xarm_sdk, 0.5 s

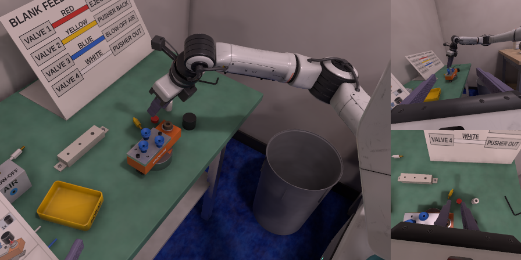R 643 -254 940, 45 -2 -89, -5 -100 0, 31. L 395 123 1045, 39 -92 -7, -92 -39 -3, 128. Camera 200 251 1602, 36 -57 -74, -80 -60 7
right.set_servo_cartesian([642.7, -253.9, 939.8, -179.7, -26.6, -2.8])
right.set_gripper_position(204)
left.set_servo_cartesian([394.8, 123.2, 1044.6, -154.3, -85.5, -92.8])
left.set_gripper_position(850)

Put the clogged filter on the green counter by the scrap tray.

right.set_servo_cartesian([590.9, -230.7, 955.4, -180.2, -26.3, -2.1])
left.set_servo_cartesian([394.7, 123.3, 1044.9, -154.1, -85.5, -93.0])
